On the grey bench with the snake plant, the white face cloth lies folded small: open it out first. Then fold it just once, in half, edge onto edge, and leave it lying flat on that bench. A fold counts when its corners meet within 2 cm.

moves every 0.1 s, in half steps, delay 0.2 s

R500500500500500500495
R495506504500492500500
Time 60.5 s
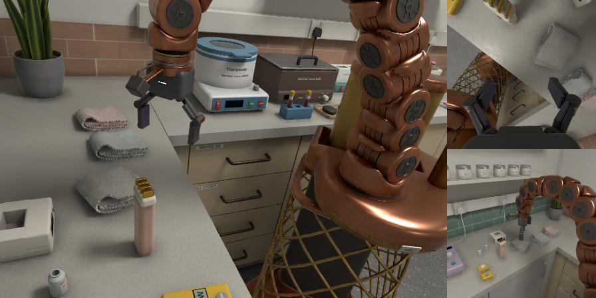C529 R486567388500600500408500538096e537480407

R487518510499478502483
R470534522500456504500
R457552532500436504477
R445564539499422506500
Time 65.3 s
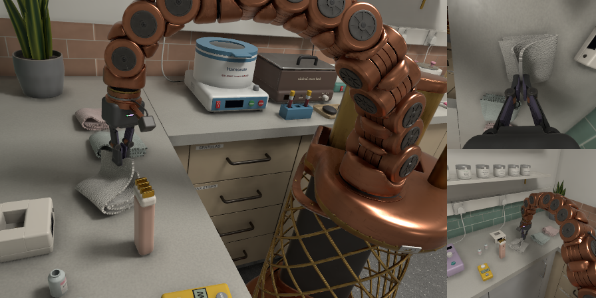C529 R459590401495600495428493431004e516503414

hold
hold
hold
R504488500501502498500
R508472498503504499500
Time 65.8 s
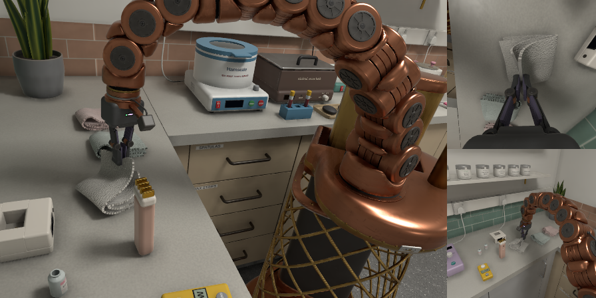C529 R460591401495600495428493431004e516503414

R517450496504508498500
R522434495503512495500
R524424496504514493500
R524426496504514493500
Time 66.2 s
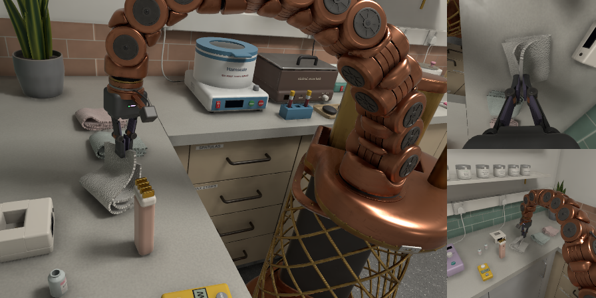C529 R463579400497600497424496436004e519497413

R518440494503512495500
R512460496502508497500
R504480498502504497500
hold
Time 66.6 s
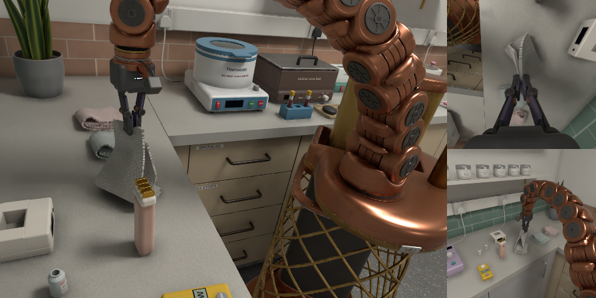C529 R467569399499600499419499441004e523490411

hold
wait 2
R500500500500502500500
hold
hold
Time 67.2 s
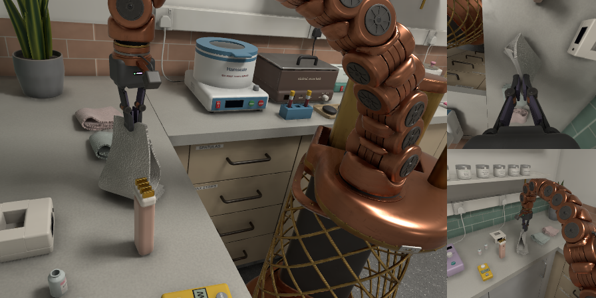C529 R467568399500600500419500441004e522491410

R513490501500502500500
R528476503500504500500
R548458506500508500500
R561444507500510500500
R572438509500510500500
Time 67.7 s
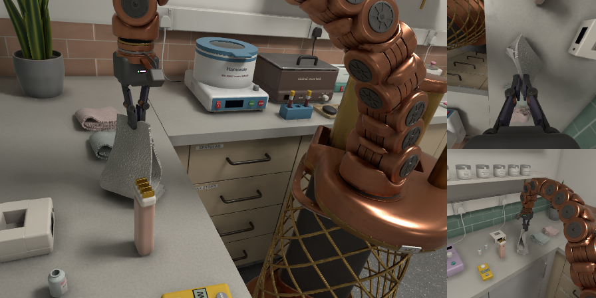C529 R471565400500600500418500443004e528486413

R575436508499510497500
R572436509499512497500
R569442507499512497500
R547464501499510497500
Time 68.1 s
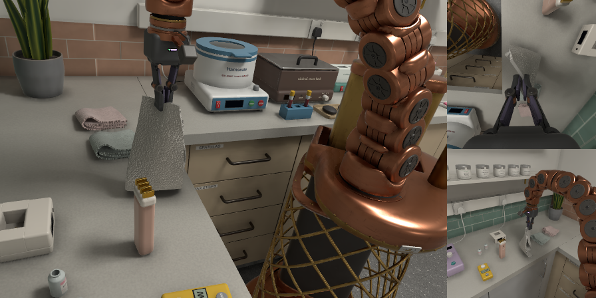C529 R485552401499600500414499449004e542474419

R519488495
R484520483
R461540476500502500500
R442548469
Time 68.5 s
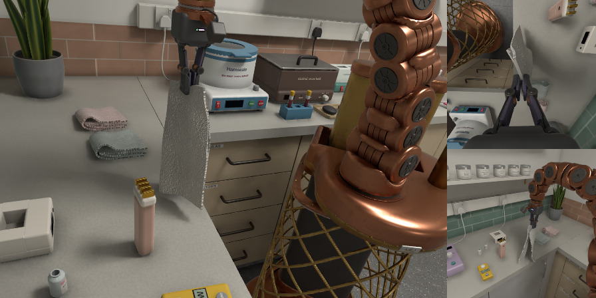C529 R493547401500600500411500454004e546471420

R437544468
R436548467500500504500
R439552469499500506500
R441556470
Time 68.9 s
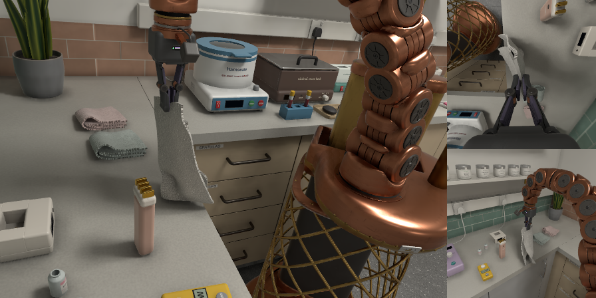C529 R481557395501600500411501454004e534480411

R445560471499502506500
R449564473499502506500
R449562473
R447564475497500505500
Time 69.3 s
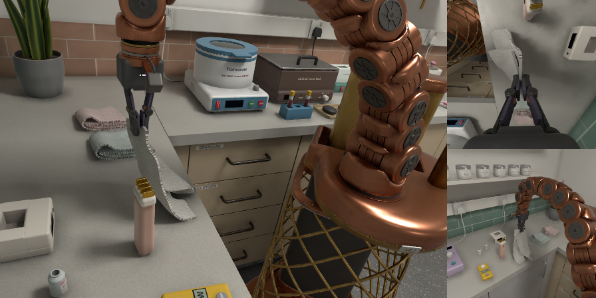C529 R468571388498600500411498454004e524491404

R451568477499500506500
R456566480499500506500
R458564477
R463558480
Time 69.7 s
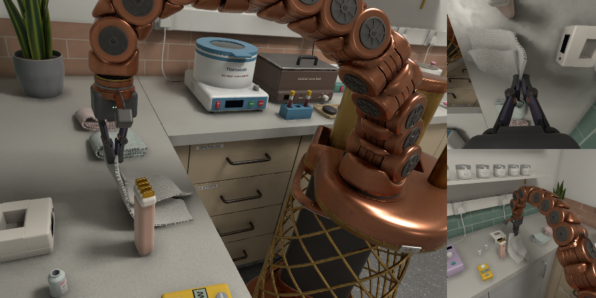C529 R459583383496600499411496454004e515503398

R472558485498500503500
R476552490
R477548491
R482538491
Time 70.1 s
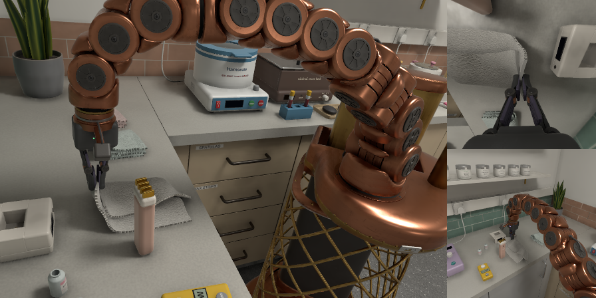C529 R452595379495600498411495454004e509514393

R489524495
R495512497
R499506497499500502500
R503504499
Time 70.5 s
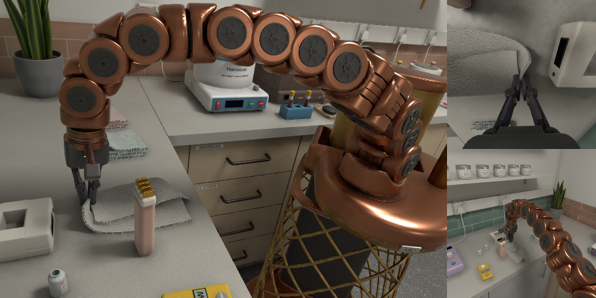C529 R449602378494600498411494454004e507519391

hold
hold
hold
R500502500500500500521
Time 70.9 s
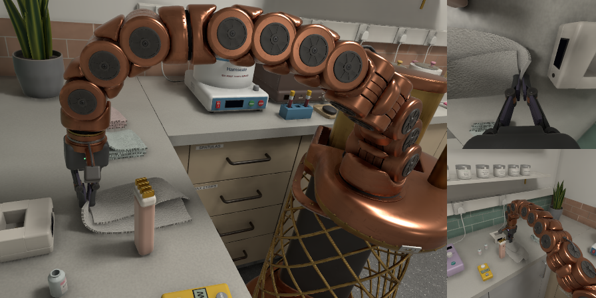C529 R449602378493600498412493454004e507519391

hold
hold
hold
hold
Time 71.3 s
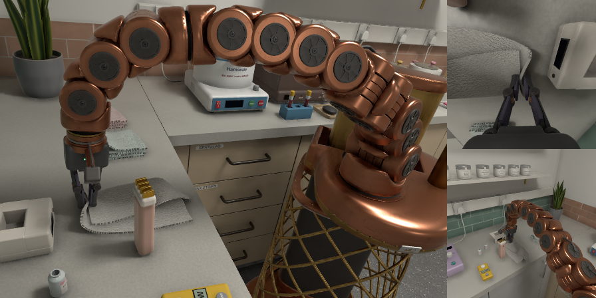C529 R449603378493600498412493454016e507519391

hold
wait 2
R500492500
R500480500
R503458502500504500503
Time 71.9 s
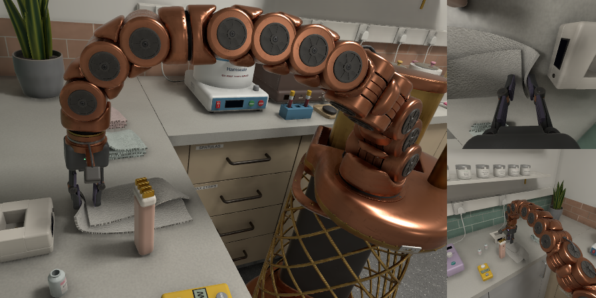C529 R449602378493600498412493454025e507518391

R510438504501506498500
R525424513500516496512
R545422523501532494500
R568428535501546491520
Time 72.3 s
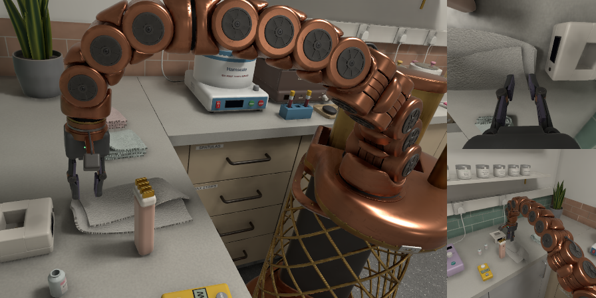C529 R450593379493600498410493457029e510511393

R582436539501554491500
R590454541501554491521
R590476537500550493500
R590492537500546496517
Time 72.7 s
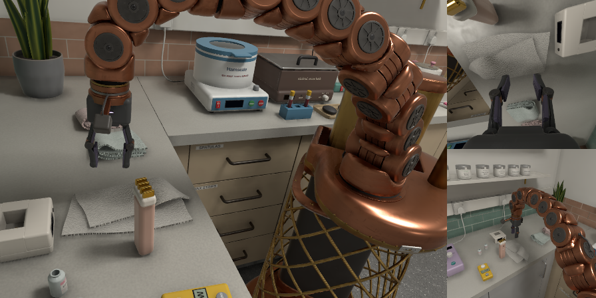C529 R467578387498600500400498493058e522495403

R595500537499546497500
R597504536500546496514e563458546
R578504529499540497500
R557504521499528497500
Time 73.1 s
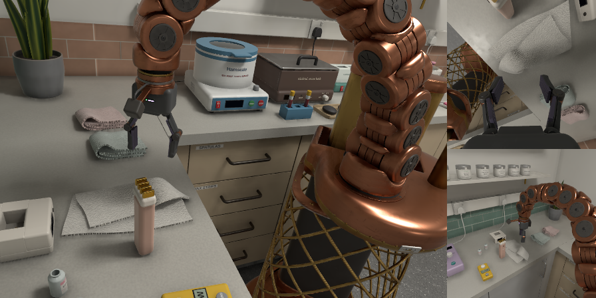C529 R486577394499600500403499526081e535485415

R530502512499514497500
hold
hold
hold
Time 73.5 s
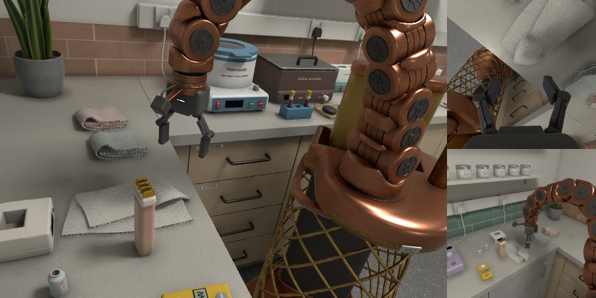C529 R493577397499600500408499538081e540482417

R501514498500492500496
R502534497501480503486
R504560498501464506500
R504578498501452510483
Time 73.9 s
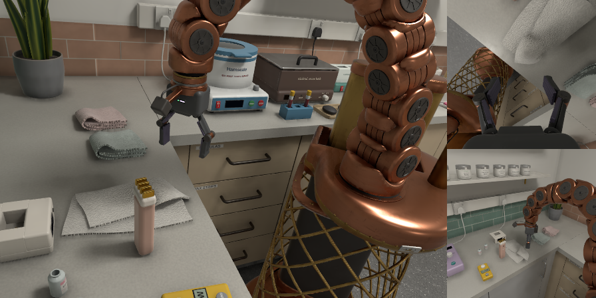C529 R493579397500600500406500535078e539484417

R504586498501448510500
R507586497501452510496
R502572497500464507500
R504556498500478504500
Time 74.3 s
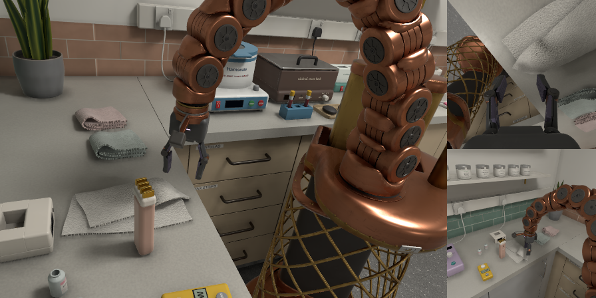C529 R494596396494600500400494502058e536493417

R500534500
R497518501499498502493
R496508500
R496504500500500500487
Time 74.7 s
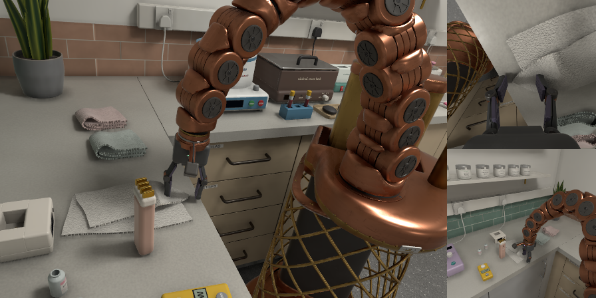C529 R495606396492600499401492488053e533497417

R494500499
R491500499500500500490
R489500498500500500490
R489502498501500498490
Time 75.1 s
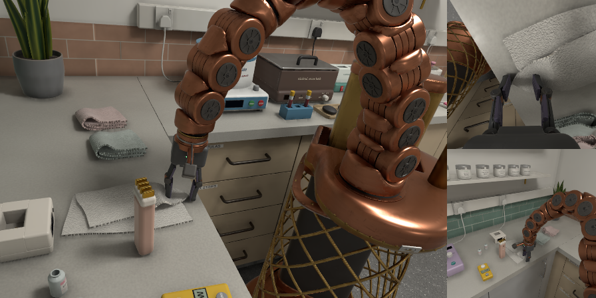C529 R493606396491600499401491488038e532498417

R489502498501500498490
R489502498500500500490
R489502498500500500490
R489502498501500498492
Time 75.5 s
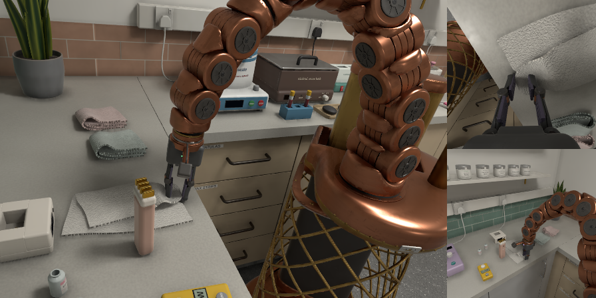C529 R491606396491600499401491488016e531498416

R489502498501500498494
R492502498
hold
R498498499
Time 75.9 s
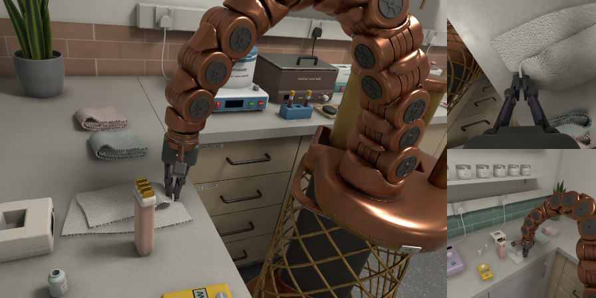C529 R489606395492600499401491488005e530499416

R497488501501500491500
R500478500502500482500
R500482500
R503494499501500494500
